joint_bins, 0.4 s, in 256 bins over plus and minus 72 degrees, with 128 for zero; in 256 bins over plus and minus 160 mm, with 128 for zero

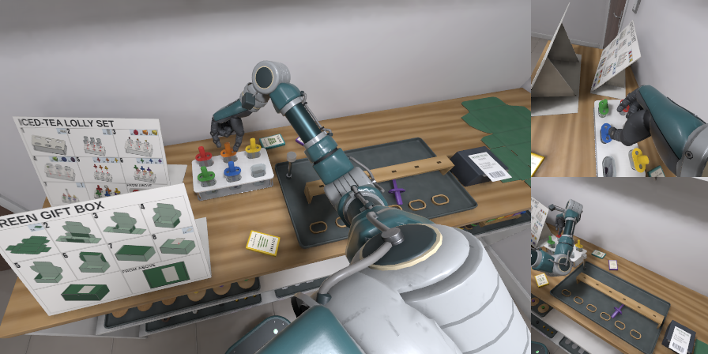R joints 31 34 -6 91 68 -92 -18, 552 -214 1102, -19 24 -95, 79 62 0, 21, tips 15 22 125, 16 72 126, 7 44 74, -10 40 66, -21 39 60. Torso joints 879. Base. Head -34 54. Camera 114 -45 1590, 48 -33 -82, -57 -82 0

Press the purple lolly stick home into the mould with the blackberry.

109 137 144 145 121 135 148 54 128 128 128 128 128 128 128 128 128 128 128 128 128 128 128 128 128 128 128 128 128
